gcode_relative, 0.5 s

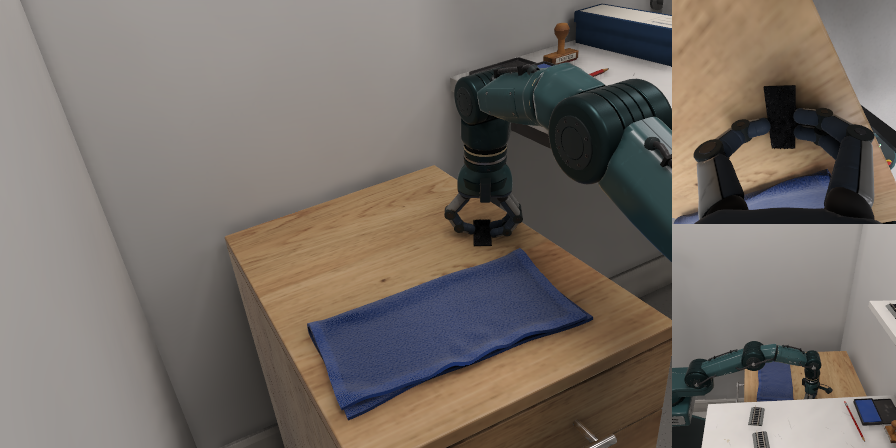R 664 -23 0, 8 0 -100, -55 -83 -4, 21, tips 0 -20 108, 10 16 109, -10 16 109. Camera -17 433 524, 82 -27 -50, -39 -91 -15

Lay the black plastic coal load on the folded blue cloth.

G91 G1 X-1.0 Y2.1 Z16.2 A0.0 B0.0 C0.0 S6.0
M100 (thumb) 0.0 1.5 -0.7
M100 (index) 0.0 -2.2 0.0
M100 (middle) 0.0 -1.3 -0.1
